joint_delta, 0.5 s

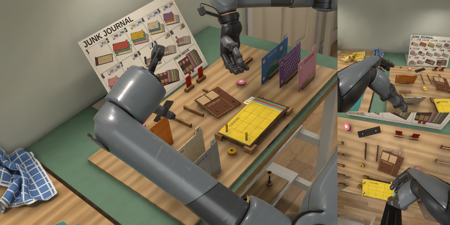R joints 62 50 -49 81 -74 101 -99, 484 -54 952, -70 60 -39, 34 -21 -92, 19, tips 17 29 123, 25 65 125, 6 65 124, -14 65 121. L joints 11 74 25 91 -82 87 -154, 503 377 1087, -2 -61 -79, -98 -12 12, 96, tips 17 13 122, 29 -106 123, 6 -107 125, -18 -107 121. Torso joints 556. Base. Camera 58 865 1581, 49 -63 -61, -84 -52 -14

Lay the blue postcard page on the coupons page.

R425680584681450419425506t500497500i500503500m500503500r500503500 B500500500
